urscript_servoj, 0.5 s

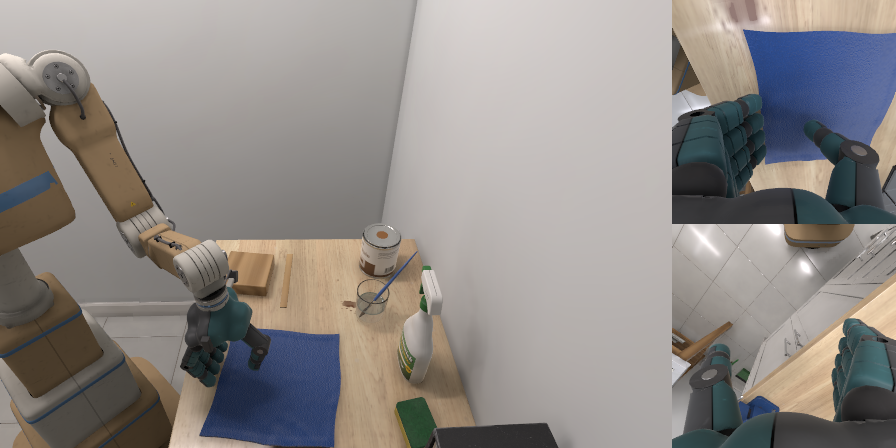R joints 55 15 62 18 -115 -81, 660 -242 1108, 0 0 -100, 0 100 0, 156, tips 0 -96 181, 43 93 184, 14 93 184, -14 93 184, -43 93 184. L joints 22 5 97 4 -110 -137, 530 235 974, 14 3 -99, 79 60 13, 58, tips 0 43 180, 43 -41 183, 14 -41 183, -14 -41 183, -43 -41 183. Torso joints 689. Camera 982 -21 1757, -48 61 -63, 75 65 6
servoj([0.9594, 0.2697, 1.0740, 0.3091, -2.0013, -1.4115]) # right
rq_move(0) # right
set_thumb([0.000, -0.096, 0.181]) # right
set_index([0.043, 0.093, 0.184]) # right
set_middle([0.014, 0.093, 0.184]) # right
set_ring([-0.014, 0.093, 0.184]) # right
set_little([-0.043, 0.093, 0.184]) # right
servoj([0.3803, 0.0924, 1.6958, 0.0681, -1.9182, -2.3847]) # left
rq_move(160) # left
set_thumb([0.000, 0.043, 0.180]) # left
set_index([0.043, -0.041, 0.183]) # left
set_middle([0.014, -0.041, 0.183]) # left
set_ring([-0.014, -0.041, 0.183]) # left
set_little([-0.043, -0.041, 0.183]) # left
set_torso([0.689])

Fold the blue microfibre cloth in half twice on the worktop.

servoj([0.9586, 0.2700, 1.0758, 0.3095, -2.0022, -1.4111]) # right
servoj([0.4045, 0.0922, 1.5652, 0.0752, -1.8814, -2.3866]) # left
rq_move(157) # left
set_thumb([0.000, 0.045, 0.180]) # left
set_index([0.043, -0.042, 0.183]) # left
set_middle([0.014, -0.042, 0.183]) # left
set_ring([-0.014, -0.042, 0.183]) # left
set_little([-0.043, -0.042, 0.183]) # left
